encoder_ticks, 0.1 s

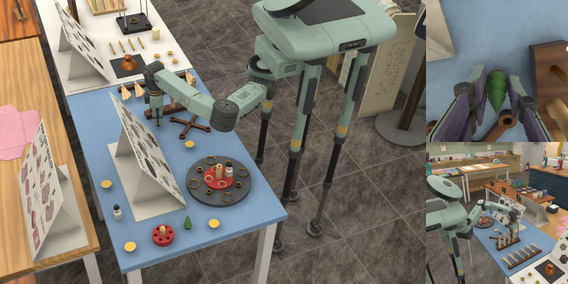R joints -45 104 83 113 74 90 121, 657 -104 35, 0 0 -100, -18 -98 0, 23. Torso joints 617. Base. Camera 1065 1433 1430, -29 -66 -70, -93 38 2
1539,3234,2996,3335,2893,3077,3424,23,617,0,0,2048

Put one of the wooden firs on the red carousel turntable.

1539,3237,2992,3334,2889,3080,3424,15,617,0,0,2048
